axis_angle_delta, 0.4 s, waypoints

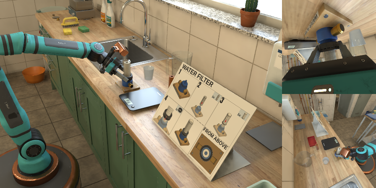R 609 -141 60, 56 -59 -57, 72 69 0, 58. Base. Camera -83 -1381 771, 46 73 -50, 85 -53 0

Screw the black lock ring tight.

position: 0.0 0.0 0.0; rotation: -0.01 -0.01 -1.00 17.8; gripper: 4.8
base: 0.0 0.0 0.0
